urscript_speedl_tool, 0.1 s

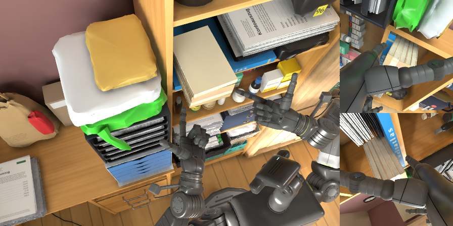R 238 748 355, -72 -70 -1, -59 59 55, 72, tips 114 6 68, 27 145 95, 5 41 64, -10 37 58, -21 38 54. L 78 749 289, 37 -74 57, 23 -52 -82, 71, tips 114 -6 68, 26 -144 96, 5 -40 64, -10 -38 59, -21 -38 55. Camera 2215, 0 92 39, 100 0 0

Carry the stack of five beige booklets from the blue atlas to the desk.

speedl(in_tool([0.050, 0.003, -0.029, 0.22, 0.50, 0.47]), a=5) # right
rq_move(66) # right
set_thumb([0.000, 0.000, 0.000]) # right
set_index([0.000, 0.000, 0.000]) # right
set_middle([0.000, 0.000, 0.000]) # right
set_ring([0.000, 0.000, 0.000]) # right
set_little([0.000, 0.000, 0.000]) # right
speedl(in_tool([0.032, -0.001, -0.031, -0.24, 0.47, -0.48]), a=5) # left
rq_move(66) # left
set_thumb([0.000, 0.000, 0.000]) # left
set_index([0.000, 0.000, 0.000]) # left
set_middle([0.000, 0.000, 0.000]) # left
set_ring([0.000, 0.000, 0.000]) # left
set_little([0.000, 0.000, 0.000]) # left
